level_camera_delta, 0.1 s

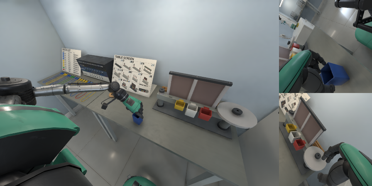R 434 266 151, 0 98 17, -3 -17 98, 35, tips 15 22 125, 24 72 126, 6 72 125, -10 40 66, -21 39 59. L -50 474 346, 18 97 18, -78 3 62, 38, tips 15 -10 124, 15 -84 125, 6 -44 74, -10 -40 66, -21 -39 59. Base. Head 32 34. Camera 549, -5 65 76, 100 8 0

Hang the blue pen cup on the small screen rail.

R500500500t500500500i500500500m500500500r500500500l500500500 L500500500500500500492t500494500i500505500m500500499r501500500l500500500
